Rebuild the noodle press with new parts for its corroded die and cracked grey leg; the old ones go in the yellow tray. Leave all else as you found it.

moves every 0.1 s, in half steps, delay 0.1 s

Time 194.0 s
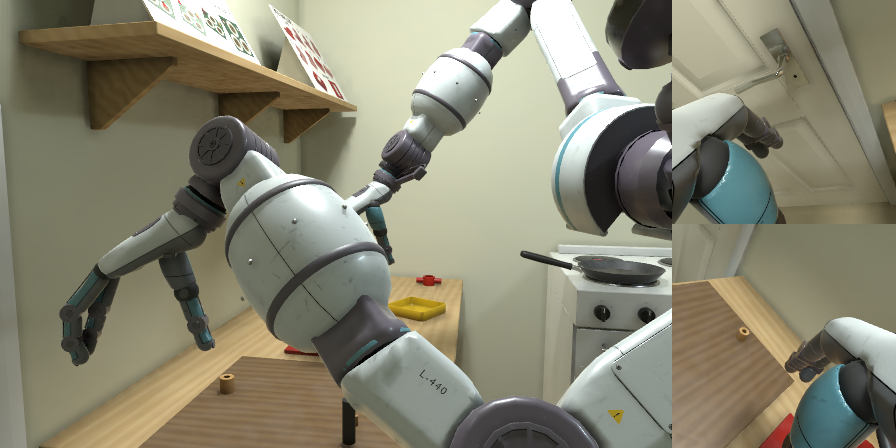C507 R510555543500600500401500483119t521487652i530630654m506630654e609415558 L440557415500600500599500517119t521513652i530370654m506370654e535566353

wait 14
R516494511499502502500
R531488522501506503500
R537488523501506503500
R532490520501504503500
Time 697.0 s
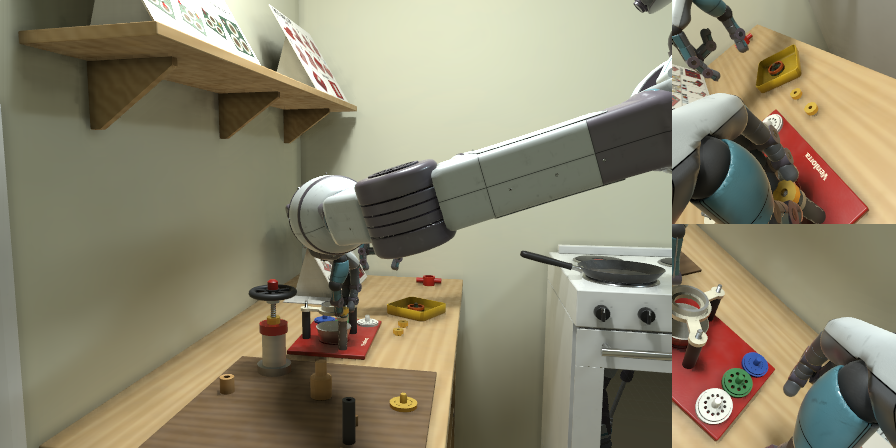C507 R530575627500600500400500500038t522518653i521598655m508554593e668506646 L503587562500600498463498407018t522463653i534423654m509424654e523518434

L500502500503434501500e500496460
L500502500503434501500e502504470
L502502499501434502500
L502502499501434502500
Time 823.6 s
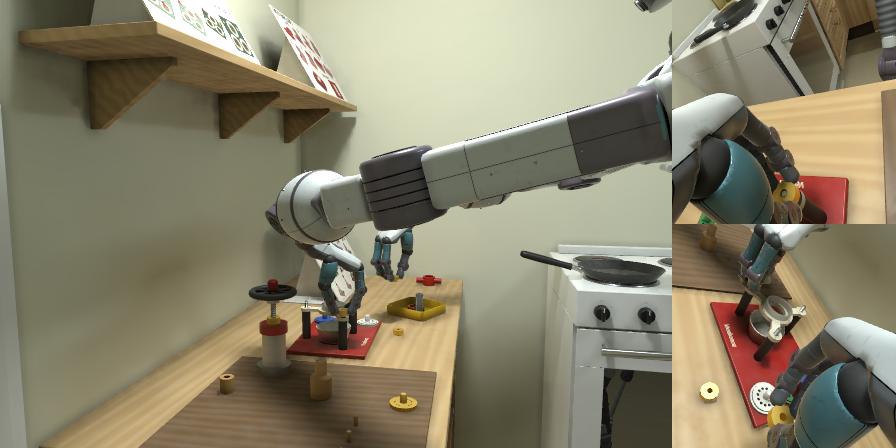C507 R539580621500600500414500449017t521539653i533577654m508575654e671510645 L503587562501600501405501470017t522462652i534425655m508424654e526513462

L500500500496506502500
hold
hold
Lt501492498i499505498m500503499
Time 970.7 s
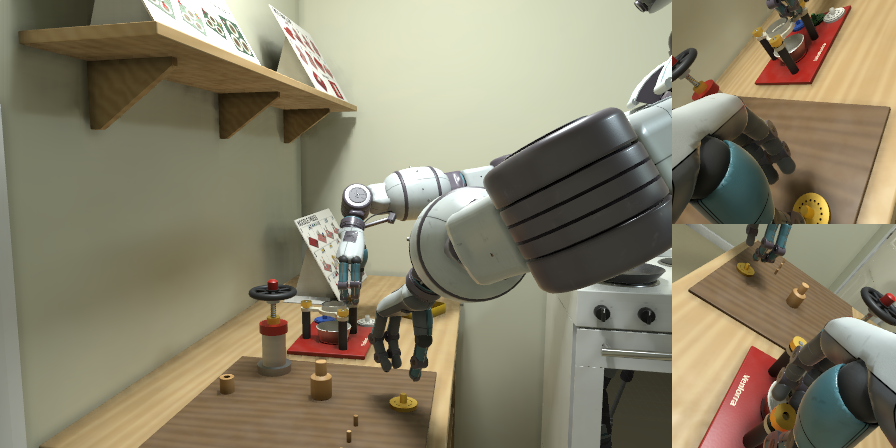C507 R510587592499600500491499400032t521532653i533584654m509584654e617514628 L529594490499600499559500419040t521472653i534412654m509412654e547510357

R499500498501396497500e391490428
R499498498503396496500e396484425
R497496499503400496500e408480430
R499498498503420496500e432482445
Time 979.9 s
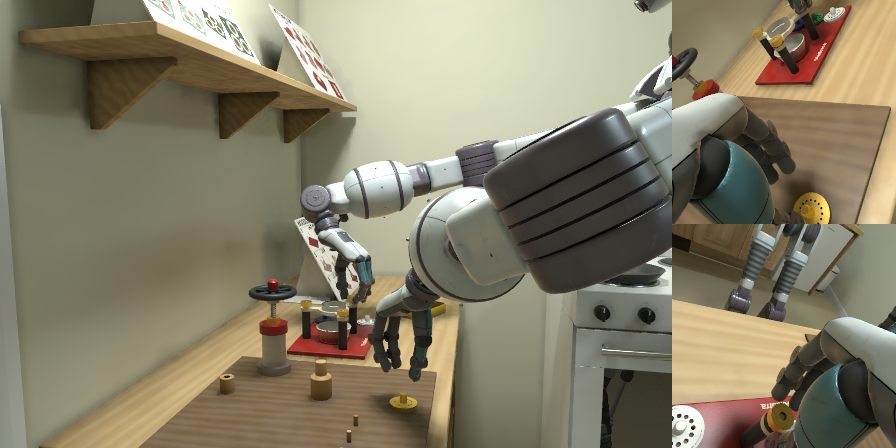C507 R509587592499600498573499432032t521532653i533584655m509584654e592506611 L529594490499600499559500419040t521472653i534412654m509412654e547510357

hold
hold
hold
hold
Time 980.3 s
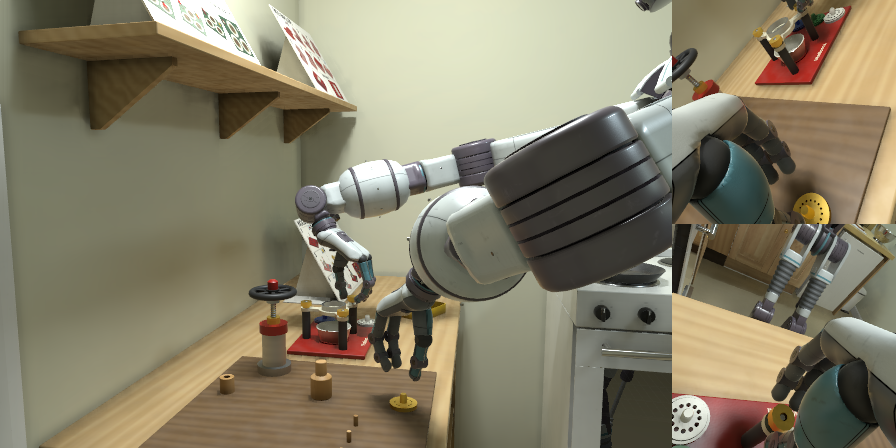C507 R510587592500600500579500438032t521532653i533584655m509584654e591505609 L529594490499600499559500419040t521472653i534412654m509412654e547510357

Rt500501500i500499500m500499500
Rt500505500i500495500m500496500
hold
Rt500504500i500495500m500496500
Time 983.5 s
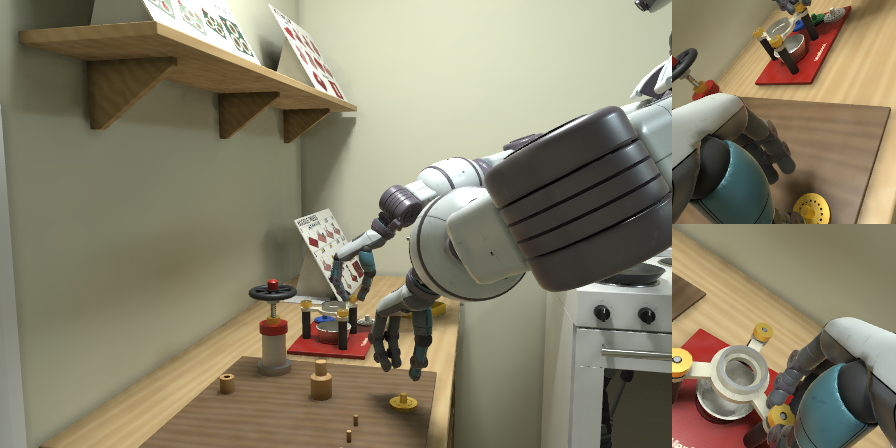C507 R510587592501600499407501538017t521539653i534575654m509576654e632504638 L529594490499600499559500419040t521472653i534412654m509412654e547510357

R498500496504580498500e441526467
R498502496504580498500e433526462
R498502496504580498500e431526457
R498502496504572498500e435524457
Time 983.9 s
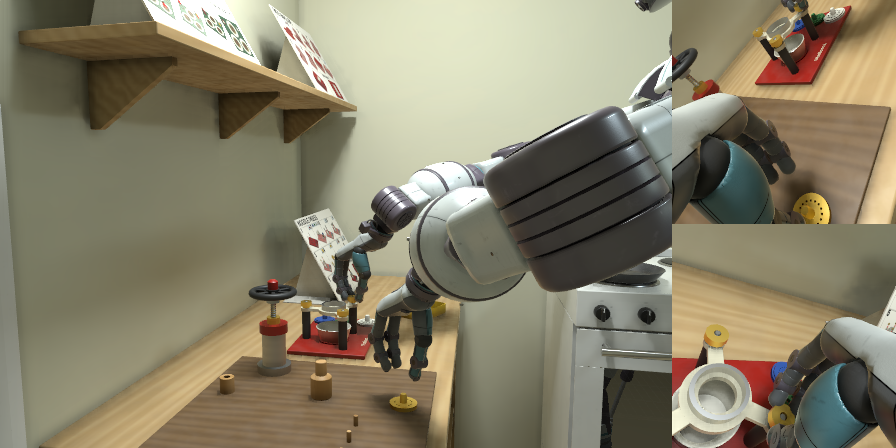C507 R510587591500600498443501582017t521539653i534576654m509576654e620510631 L529594490499600499559500419040t521472653i534412654m509412654e547510357

R499500498504554498500e450518465
R499500498504534498500e468512476
R499500498503516496500
hold
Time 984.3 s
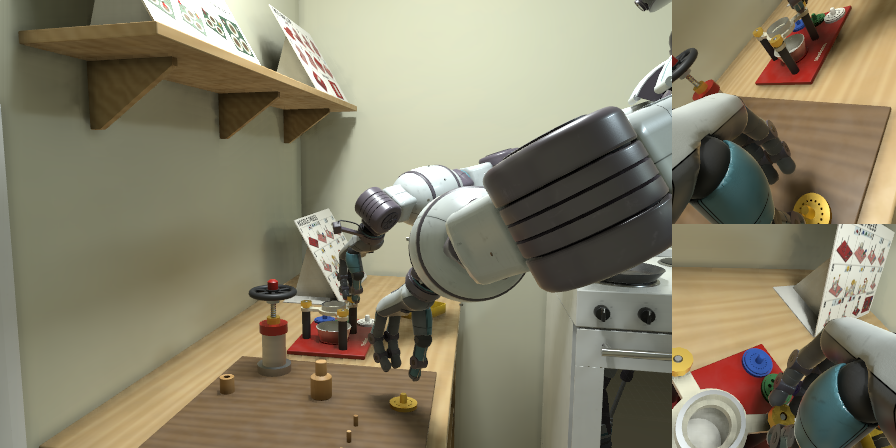C507 R510587591499600500475500597017t521539653i534575654m509576654e613512626 L529594490499600499559500419040t521472653i534412654m509412654e547510357

hold
R500500500500500500500
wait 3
Rt503509498i498493498m500496499
Rt501503500i499498500m500499500
Rt500499500i500501500m500501500
hold
Ri500501500m500501500
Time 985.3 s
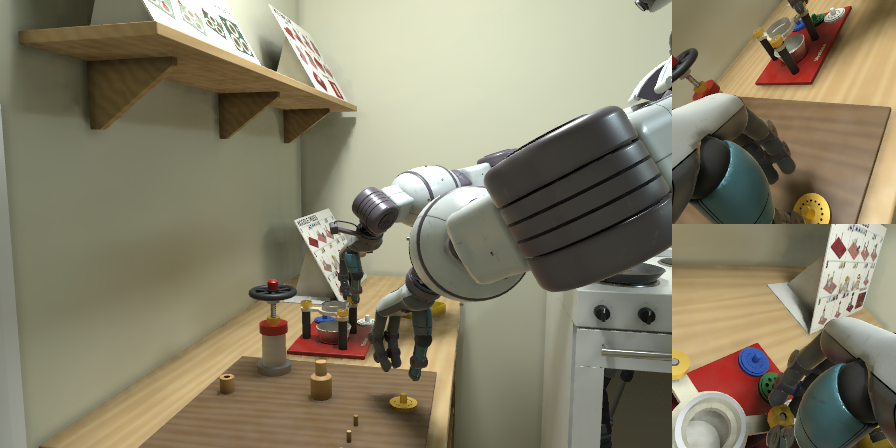C507 R510587591500600500476500597020t521537653i534578655m509578654e613512625 L529594490499600499559500419040t521472653i534412654m509412654e547510357

Rt500499500i500501500m500501500
Rt500497500i500503500m500503500
Rt501494500i500507500m500507500
Rt501495500m500507500
Rt501498500i499503500m500504500
R500500500500496500500
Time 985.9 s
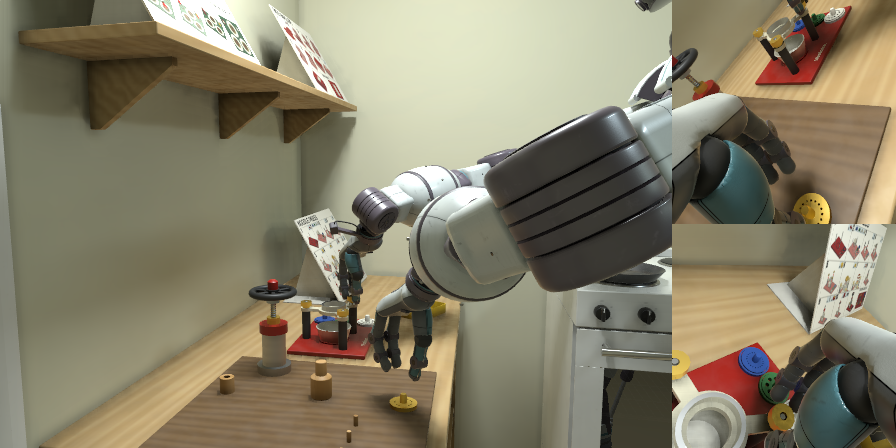C507 R510587591500600500476500597032t521532653i534584655m509585654e613512625 L529594490499600499559500419040t521472653i534412654m509412654e547510357

R500500500500474500500m500499500
R500500500500450500500
R501500502500424500500e560472543
R504500503498406501500e576464551
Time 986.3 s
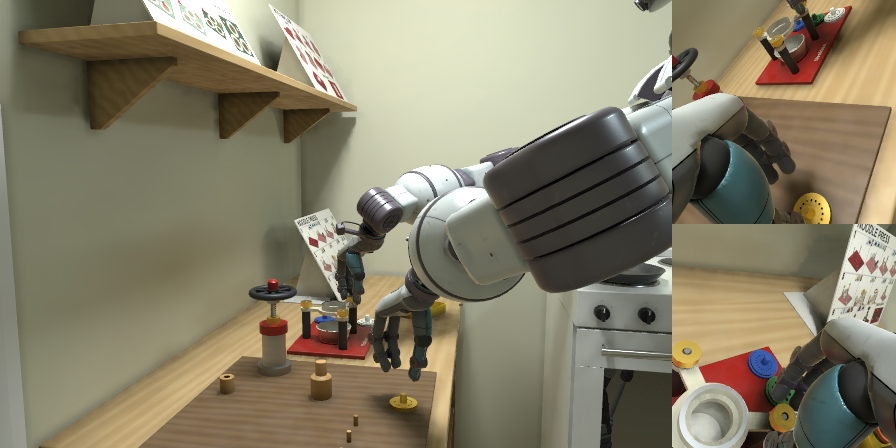C507 R510587591501600500459500591032t522532653i533584655m509584654e616511628 L529594490499600499559500419040t521472653i534412654m509412654e547510357

R502498504498398501500e582464550
R504498503496398502500e575468540
R501496502496406502500e561468532
R502498504496418502500e542470521
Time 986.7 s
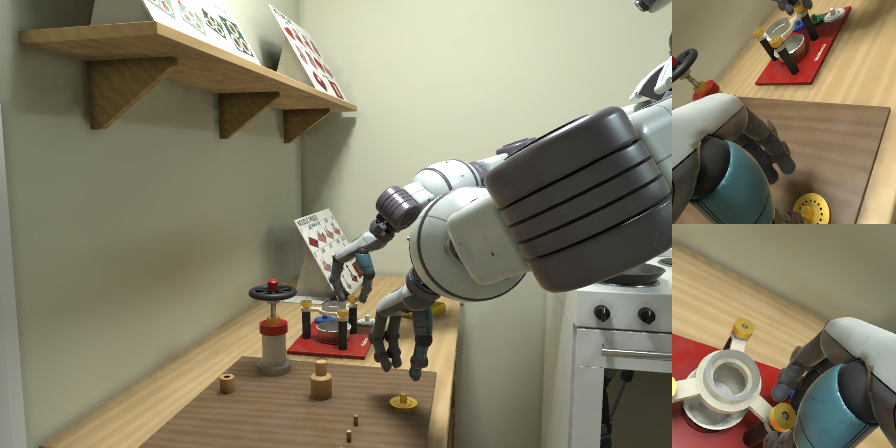C507 R510587591502600501409501542032t522532653i533584655m509584654e630504637 L529594490499600499559500419040t521472653i534412654m509412654e547510357

R501500502496428502500e522466513
R499498503496438502500e506460508
R499498503496444502500e498468505
R499500503496448500500e494482501
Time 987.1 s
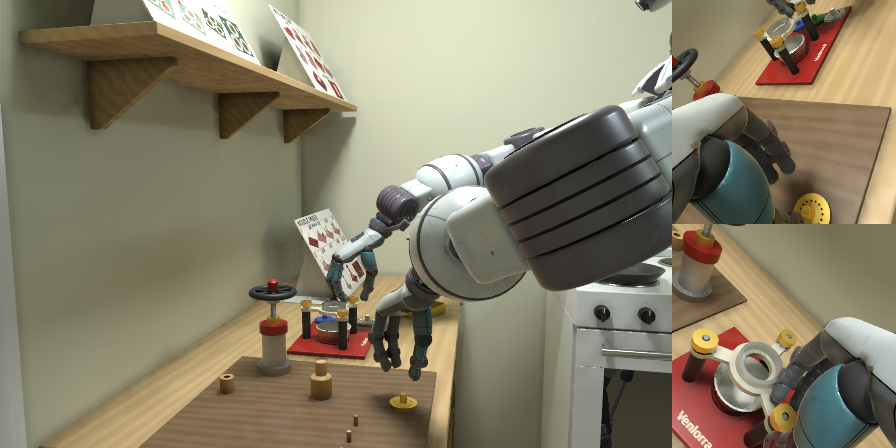C507 R510587591501600501401501489032t522532653i533584655m509584654e635496640 L529594490499600499559500419040t521472653i534412654m509412654e547510357

R499498503497448499500
R497496504498448501500
R501502502497448499500e485512492
R500502500497448499500e481518489
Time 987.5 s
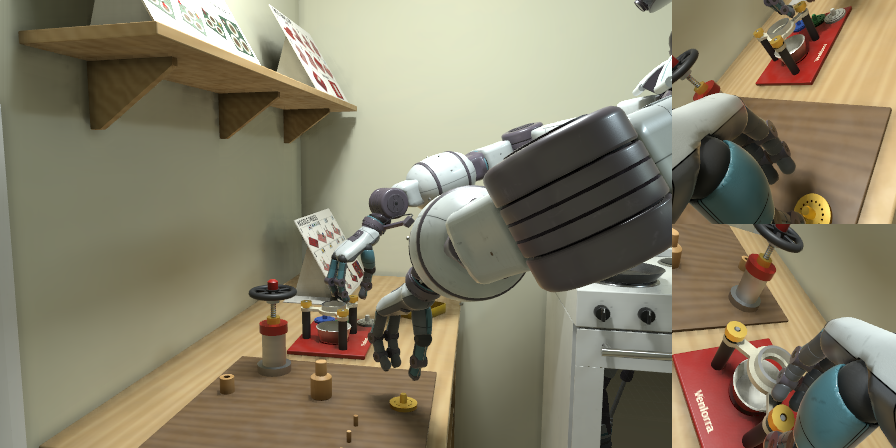C507 R510587592500600501414501448032t522532653i533584655m509584654e633496639 L529594490499600499559500419040t521472653i534412654m509412654e547510357

R496496500498446501500e475526486
R498500501499438498500e465536480
R498500501499428498500e450534472
R497500499499418498500e433528462
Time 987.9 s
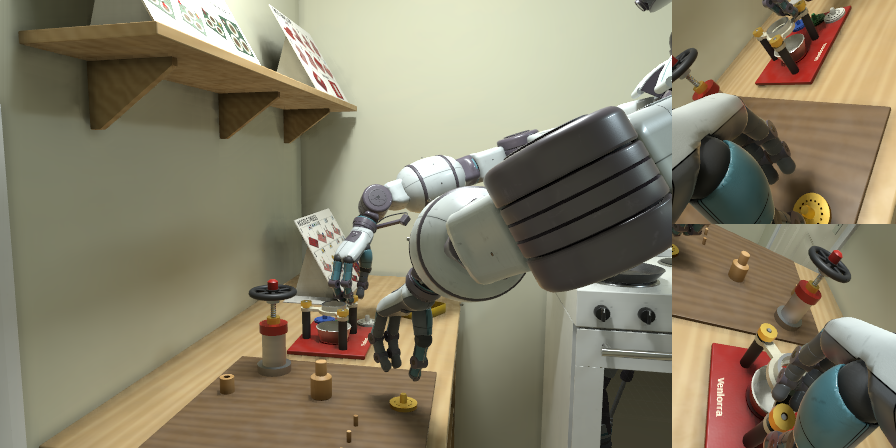C507 R510587592500600500444500417032t522532653i533584655m509584654e626502635 L529594490499600499559500419040t521472653i534412654m509412654e547510357

R497500499499406498500e414520450
R497500499501398497500e400512436
R497498499501396497500e396504428
R496498497501396497500e397496422
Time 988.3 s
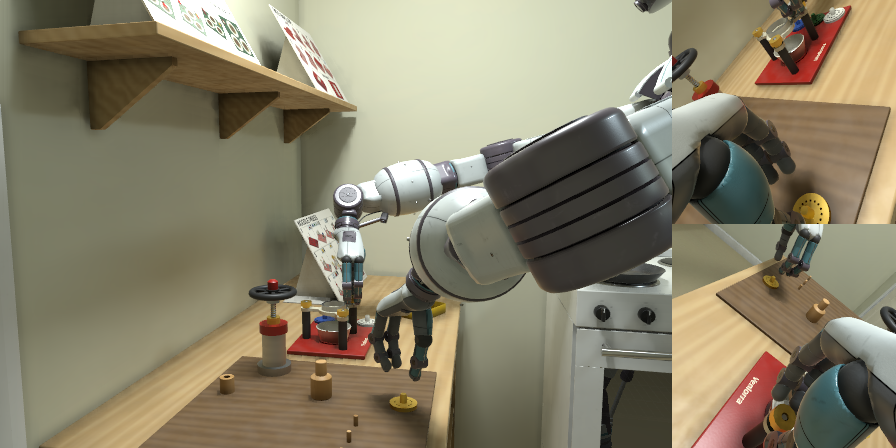C507 R510587592499600499510499401032t522532653i533584655m509584654e607505624 L529594490499600499559500419040t521472653i534412654m509412654e547510357

R499500498503396496500e404492421
R497498499504410498500e422488432
R497496499505434497500e448488450
R500498500505462497500e469492471
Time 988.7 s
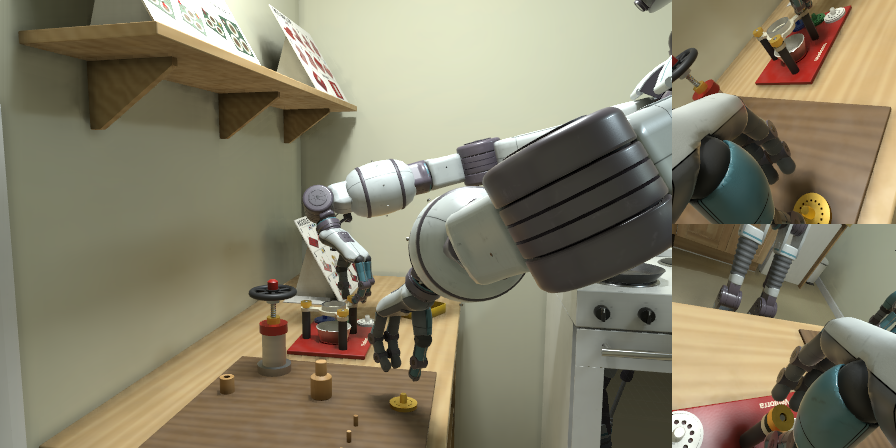C507 R510587592499600498567499426032t522532653i533584655m509584654e595504613 L529594490499600499559500419040t521472653i534412654m509412654e547510357

R503500501503484496500e485496488
Re494498496
R500500500502500499500
hold
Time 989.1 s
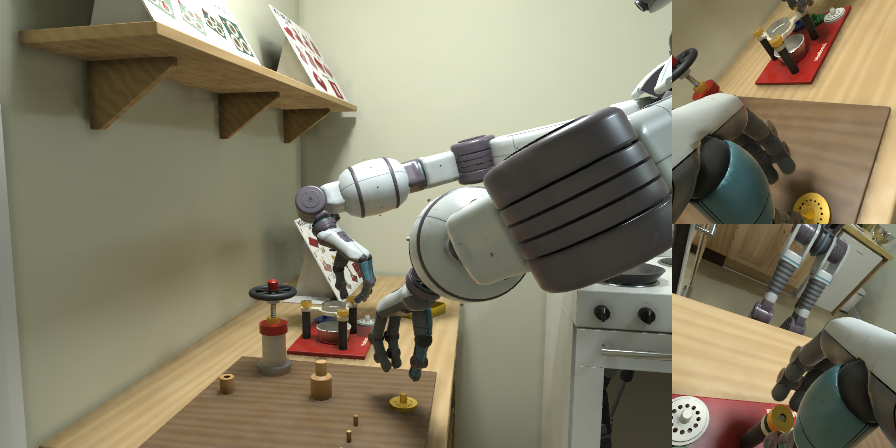C507 R510587592500600499579499438032t522532653i533584655m509584654e591503610 L529594490499600499559500419040t521472653i534412654m509412654e547510357

hold
R500500500
Ri500498500m500499500
Rt500504500i500495500m500496500
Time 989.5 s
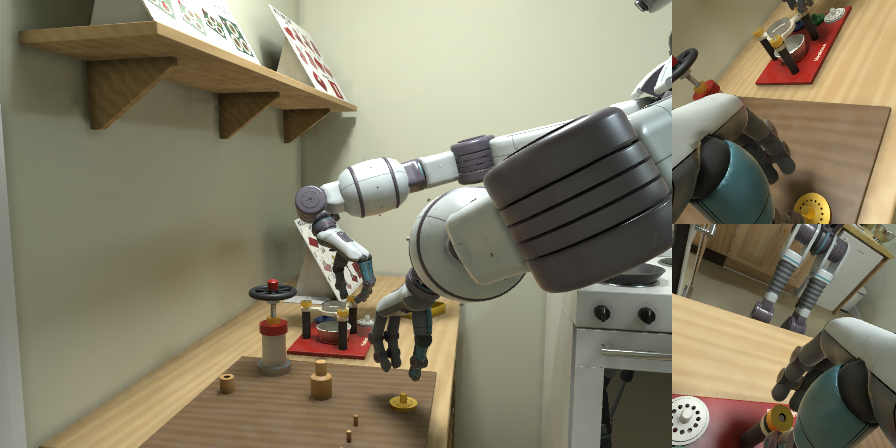C507 R510587591500600500579500438032t522532653i533584655m509584654e591503610 L529594490499600499559500419040t521472653i534412654m509412654e547510357

Ri500495500
Ri500495500m500496501
Rt500503501i500495500m500496501
Ri500495500m500495500
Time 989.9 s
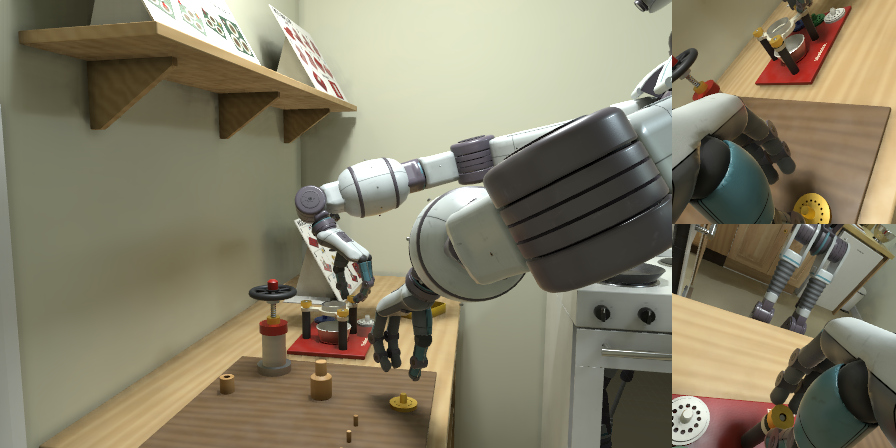C507 R510587592500600500579500438024t522535653i533579655m509580654e591503610 L529594490499600499559500419040t521472653i534412654m509412654e547510357

R500500500500502500500t500499500i500500499m500494500
R500502500500518500500i500501499m500494499
R500502500500540500500t500505499i500497499m500499499
R501502502500560500500t500510498i499493499m500499498
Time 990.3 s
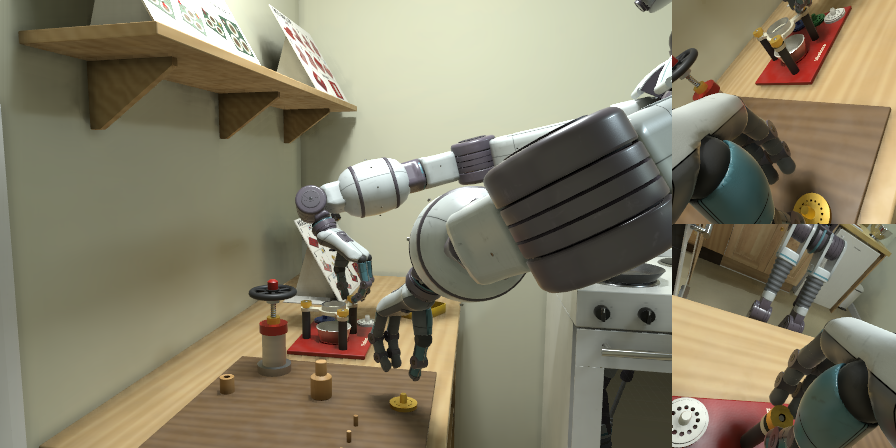C507 R510587591500600500573500431021t522535653i534578654m509574655e593504612 L529594490499600499559500419040t521472653i534412654m509412654e547510357

R502500504500572500500t501515497i499491499m500497498e557504550
R502500504500578500500t503517496i499491498m500495498e567500556
R502500504498580501500m500494498e576502560
R504500503499582503500e583502561
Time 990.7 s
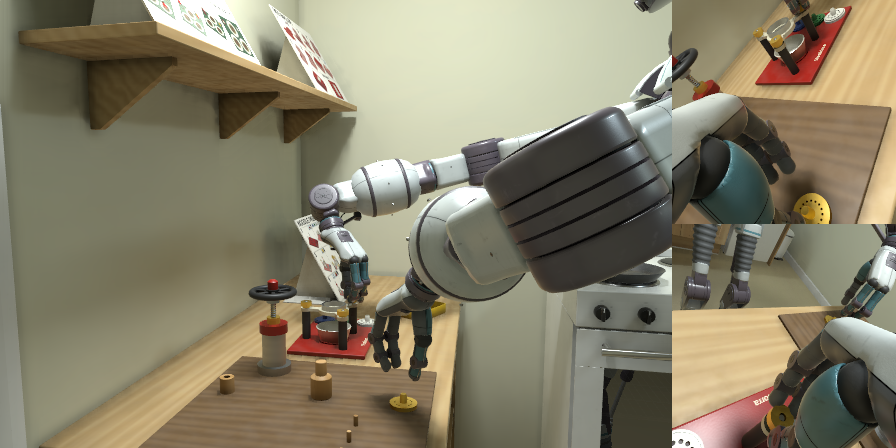C507 R510587592501600501528501404017t519538653i534576655m509575654e605505622 L529594490499600499559500419040t521472653i534412654m509412654e547510357

R504500503499580503500t505515496e585498557
R505500502497580504500e583492552
R505502502497580504500e581488549
R504502500499580503500e575480542
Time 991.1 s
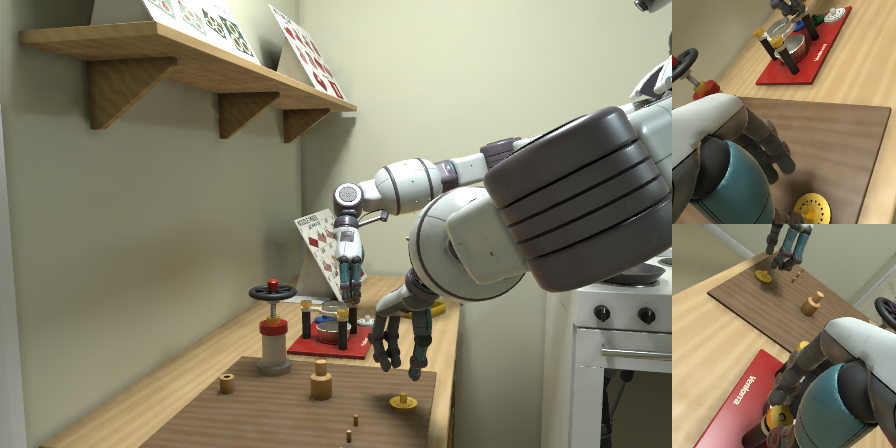C507 R510587592501600501470501404017t520538653i535576655m509575654e621503633 L529594490499600499559500419040t521472653i534412654m509412654e547510357

R504502500499578503500e564474537
R504502500499570503500e550466528
R505502497499562503500
R505500497499558503500t506515496i498491497
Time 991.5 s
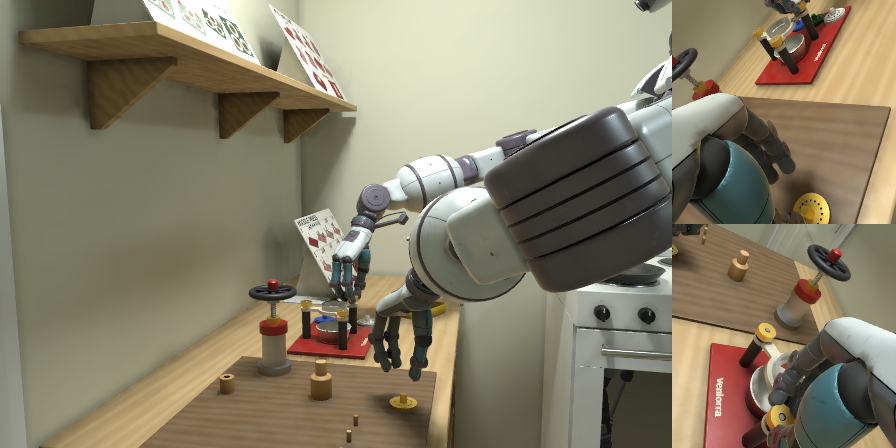C507 R510587592501600500429501429017t520538653i535576655m509575654e629498638 L529594490500600499559500419040t521472653i534412654m509412654e547510357

R505502497500554500500
R504502495500550500500e513488507
R504502495500550500500e522522507
R504502495500556500500e524552503
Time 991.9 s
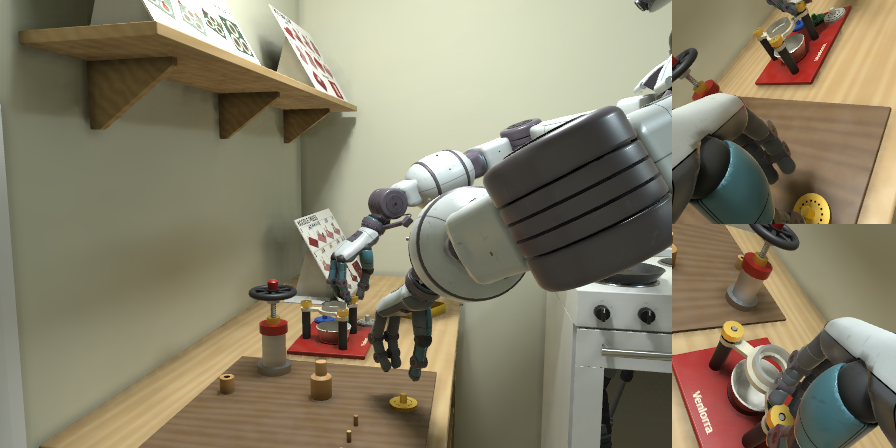C507 R510587592501600500406501467017t521538653i534576655m509575654e634494640 L529594490499600499559500419040t521472653i534412654m509412654e547510357

R504502495503560501500e517550498
R504502494503566501500
R502500495503572501500
R501502493503576501500
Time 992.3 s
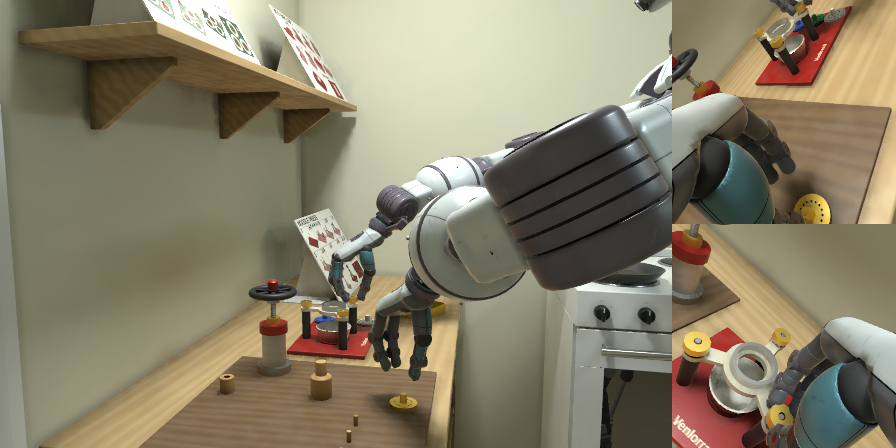C507 R510587592501600499401501512017t521538653i535577655m509575654e635503639 L529594490499600499559500419040t521472653i534412654m509412654e547510357

R501502493503578501500e460528480
R501502493502578499500e446522474
R499502494502580499500e439524468
R499500494502580499500e433526462
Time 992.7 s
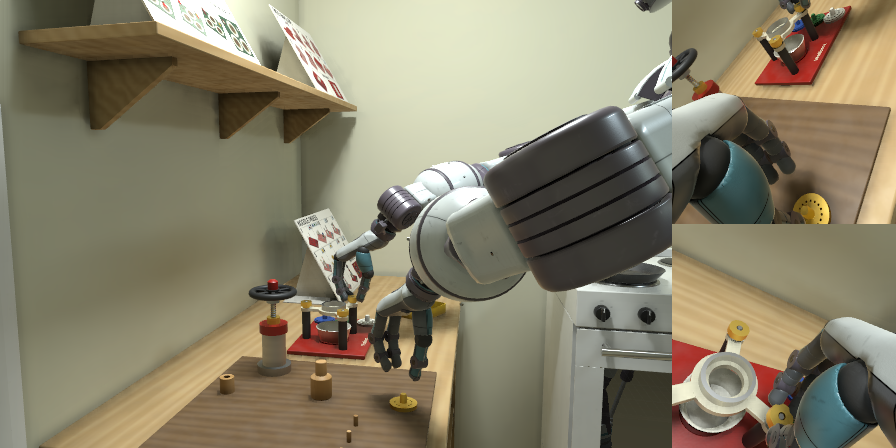C507 R510587592500600499419501558017t521538653i535577655m509575654e629507636 L529594490499600499559500419040t521472653i534412654m509412654e547510357

R499500494504580498500e430526455
R499500494503570496500e437524456
R497500495503552496500e450518465
R497500495504532498500t505515496i497489496e468512476
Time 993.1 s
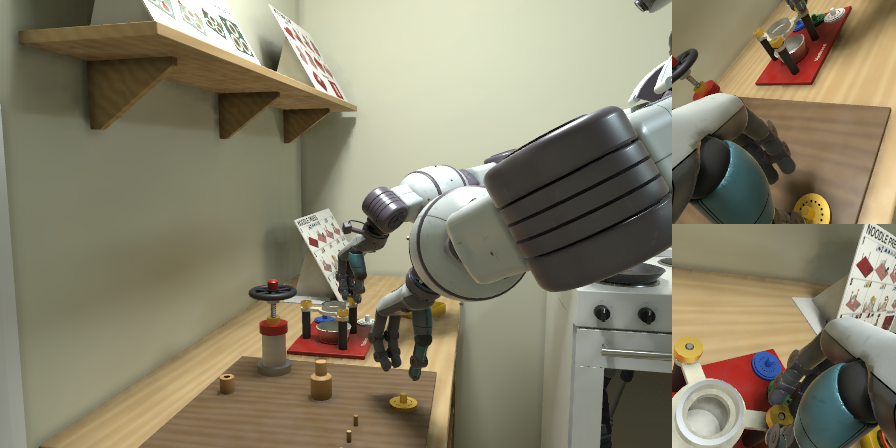C507 R510587592500600499466501594017t522538653i535577655m509575654e615513627 L529594490499600499559500419040t521472653i534412654m509412654e547510357

R498500496502514499500
R498500496
hold
hold
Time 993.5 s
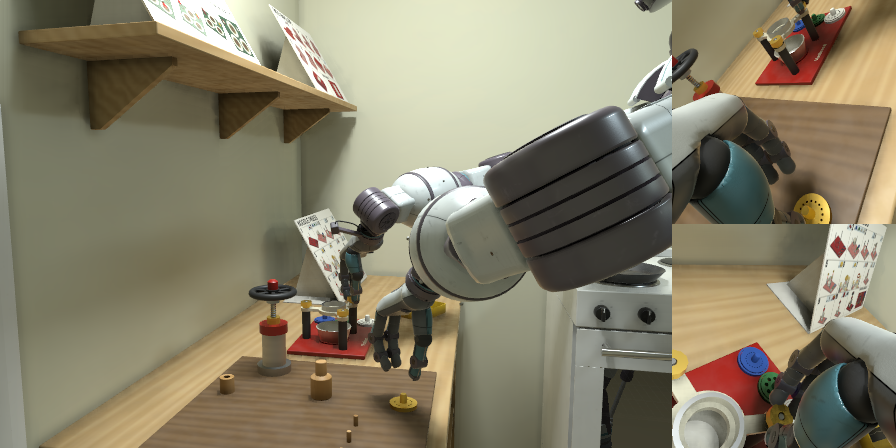C507 R511587592500600500476500597017t523538653i534577655m509574654e614514625 L529594490499600499559500419040t521472653i534412654m509412654e547510357

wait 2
Rt503511497i499491497m499496498
Rt501504499i500497499m500499499
Rt500499500i500501500m500501500
hold
Rt500499500i499500500m500501500
Rt500499500i499500500
Rt500497500i500502500m500503500
Rt500494500i500506500m500508500
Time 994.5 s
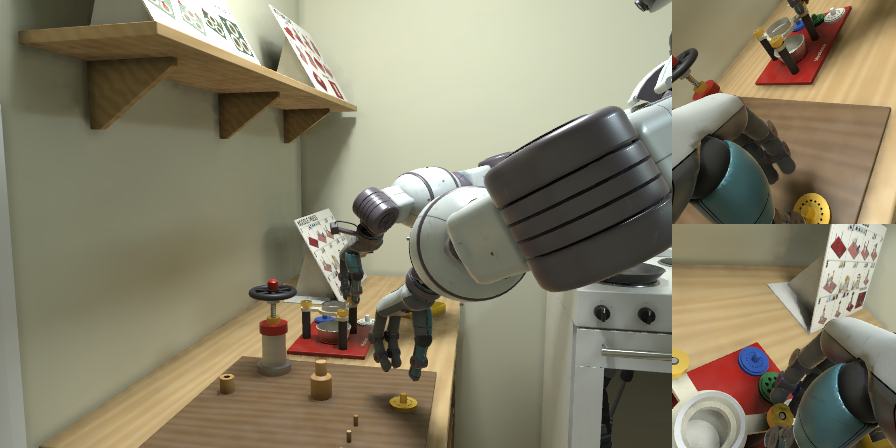C507 R510587591500600500476500597022t522536653i533580655m509577654e613514625 L529594490499600499559500419040t521472653i534412654m509412654e547510357

Rt500495500i500506499m500509500
Rt499498500i500503499m500506500
R500500500500496500500i500500499m500501500
R500500500500476500500i500499500
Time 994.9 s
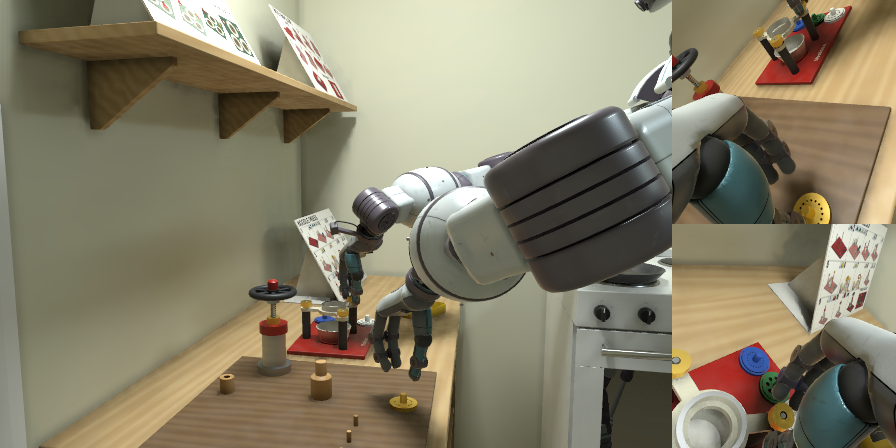C507 R510587591500600500475500597033t521531653i533585654m509586654e613514625 L529594490499600499559500419040t521472653i534412654m509412654e547510357

R501500502500450500500
R502500504500424500500e561470545
R504500503498406501500e576464551
R503498501498398501500e581464548
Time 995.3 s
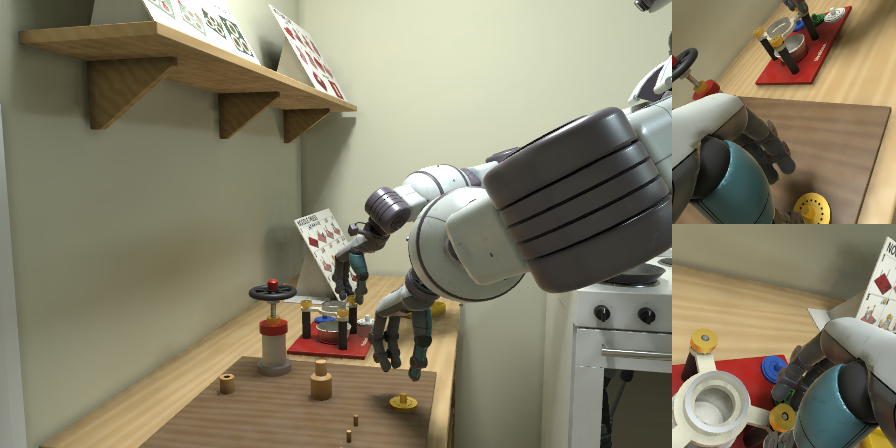C507 R510587591501600501431500572033t521532653i533585654m509585654e624509633 L529594490499600499559500419040t521472653i534412654m509412654e547510357

R501498502496398502500e575466540
R501498502496408502500e558468531
R502500504496418502500e540472522
R501500502496426502500e523466515
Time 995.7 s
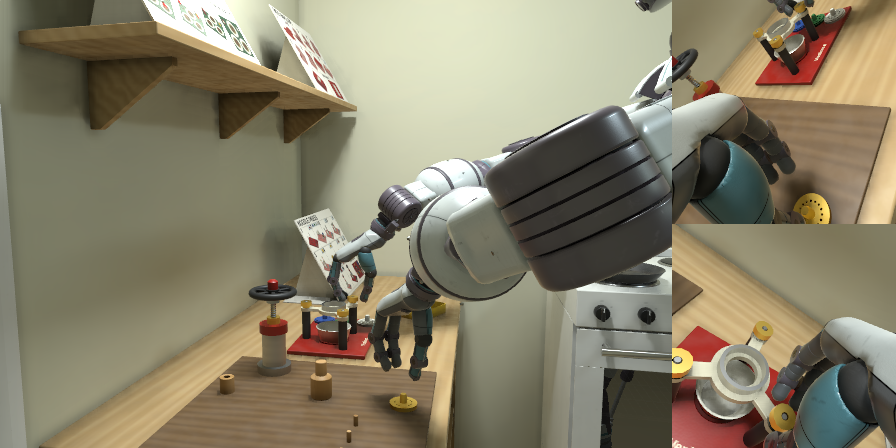C507 R510587591501600502401501513032t521532653i533585654m509585654e635502639 L529594490499600499559500419040t521472653i534412654m509412654e547510357

R499500503496436500500e506460508
R499498503496444500500e497466504
R499498503496446500500
R499500503498448501500
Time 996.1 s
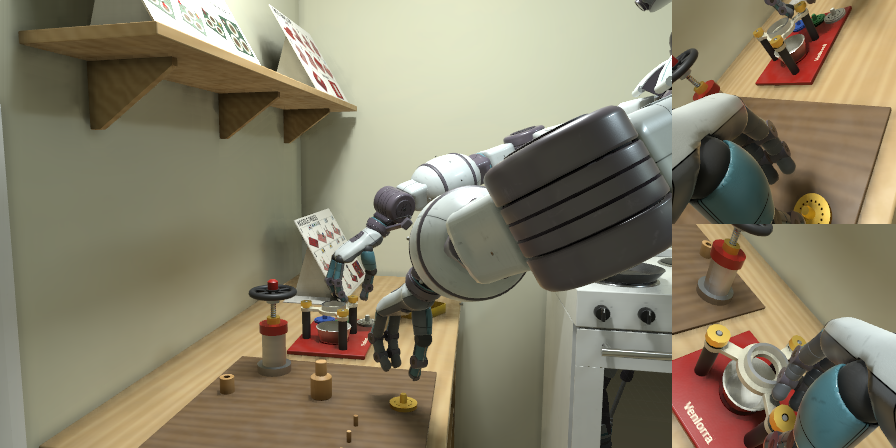C507 R510587591501600501403501474032t521532653i533585654m509585654e635497640 L529594490499600499559500419040t521472653i534412654m509412654e547510357

R499500503498448501500
R501502502497448499500e483510493
R500500500497446499500e478516489
R498498501497442499500e472528485
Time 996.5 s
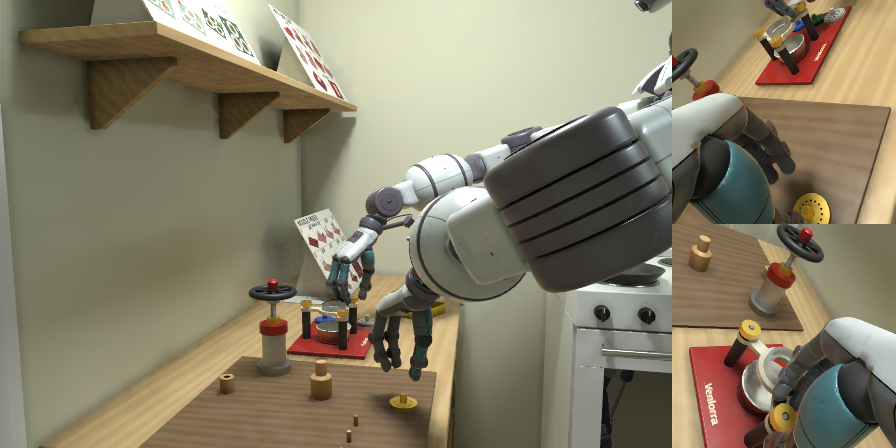C507 R511587592500600501420501439032t521532653i533585654m509585654e633497639 L529594490499600499559500419040t521472653i534412654m509412654e547510357

R498500501499434498500e461534477
R501504502499426498500e447534471
R496498502499416498500e430524459
R497502499499406498500e409520445
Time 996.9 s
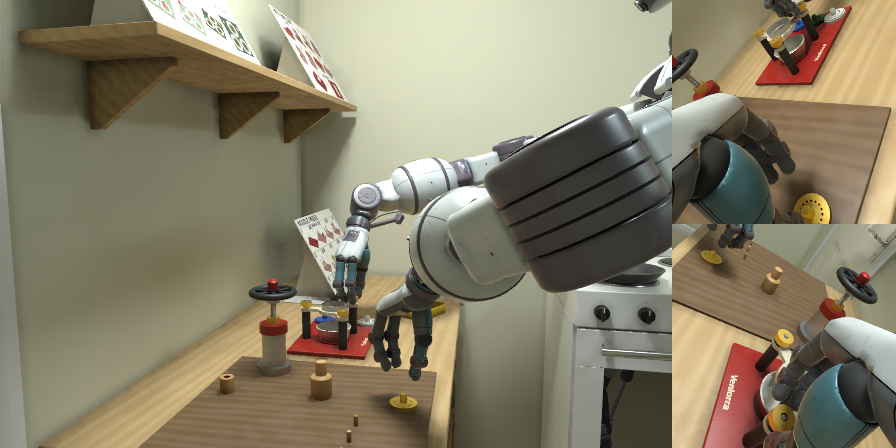C507 R510587592499600500467500405032t521532653i533585654m509585654e622505633 L529594490499600499559500419040t521472653i534412654m509412654e547510357

R498500496499398498500e397510434
R499500498501396497500e393502427
R499502498503396496500e396496423
R498500496503396496500e405492423
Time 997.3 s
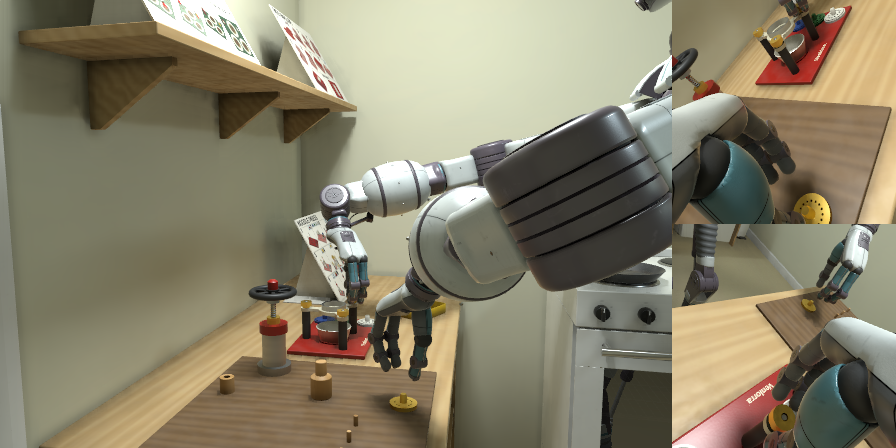C507 R510588592499600499541499409032t521532653i533585654m509585654e602506619 L529594490499600499559500419040t521472653i534412654m509412654e547510357

R499496498503414496500e427488436
R499496498503440496500
R501498502504466498500
R501502502504486498500
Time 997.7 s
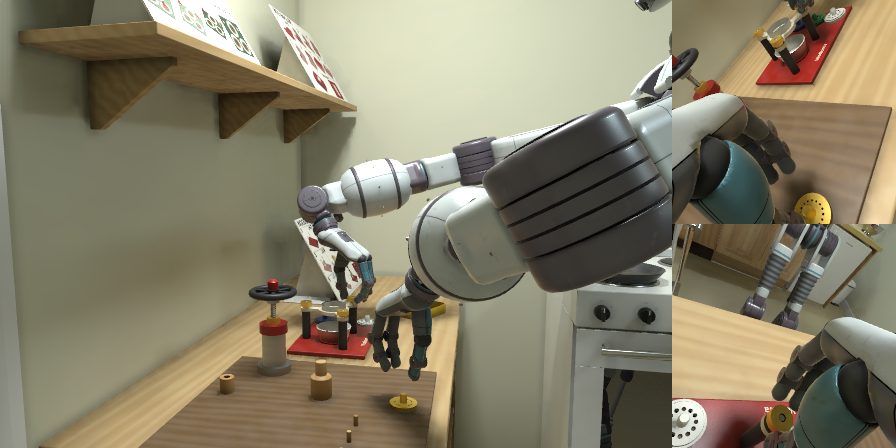C507 R510587591499600498578499437032t521532653i533585654m509585654e592504610 L529594490499600499559500419040t521472653i534412654m509412654e547510357

R501500502
hold
hold
hold
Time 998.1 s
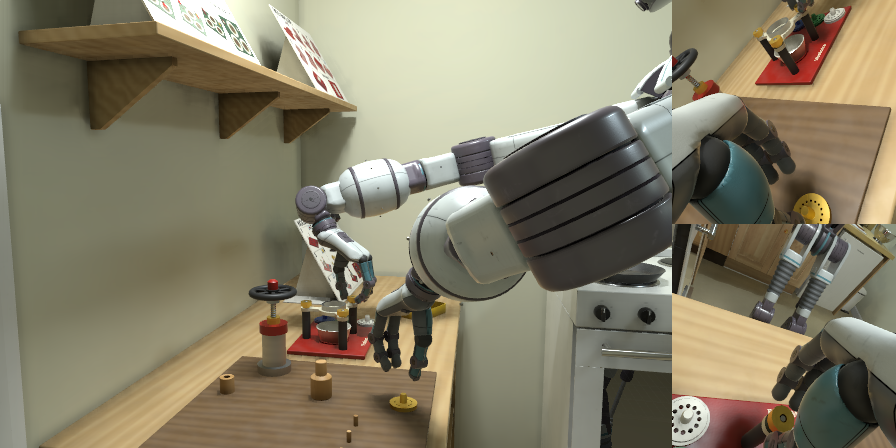C507 R510587592500600500579500438032t521532653i533585654m509585654e591504610 L529594490499600499559500419040t521472653i534412654m509412654e547510357

Rt500501500
Rt500504500i500497500m500496500
Rt500505500i500496500
Rt500505500i500496500m500495500
Rt500499500i500496500m500495500
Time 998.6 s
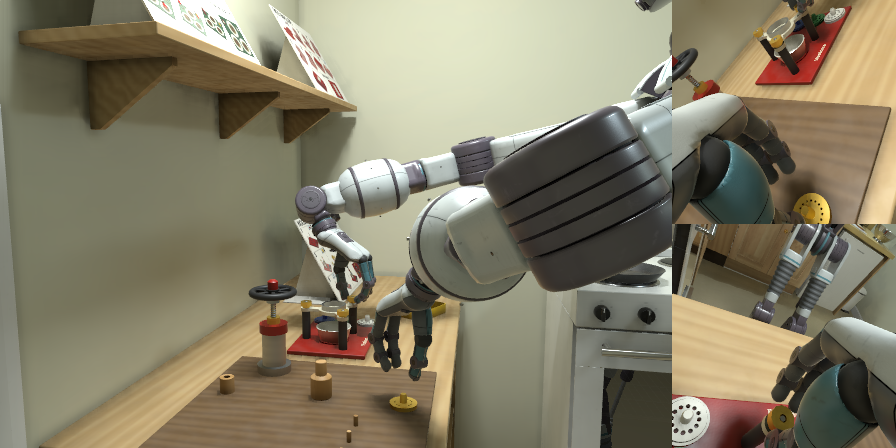C507 R510587592500600500579500438026t521535653i533581654m509581654e591504610 L529594490499600499559500419040t521472653i534412654m509412654e547510357

Ri500496500m500495500
Ri500496500m500495500
Ri500496500m500495500
Ri500496500m501500500
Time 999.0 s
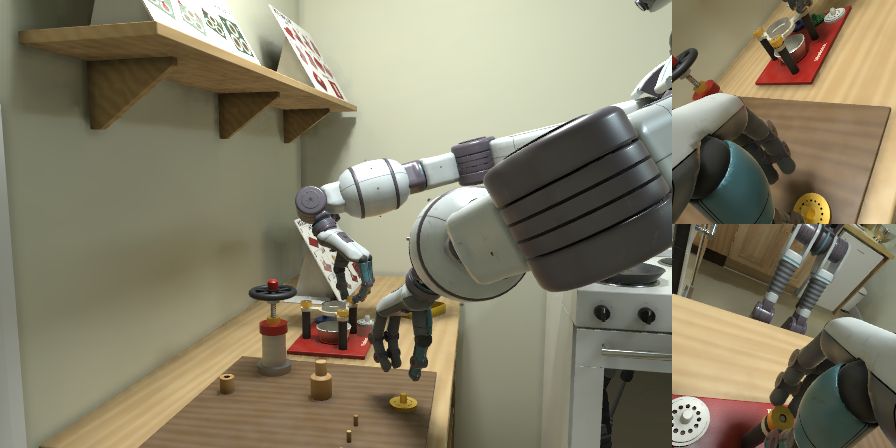C507 R510587592500600500579500438022t521533653i533577655m509575655e591504610 L529594490499600499559500419040t521472653i534412654m509412654e547510357

R498500501500514500500t500503500i500500499m500499500
R499500503500534500500t501509498i500498499m500497498
R501500502500554500500t501514496i499495498m499494497e535504534
R501500502500568500500t502513497m499493497e551504548
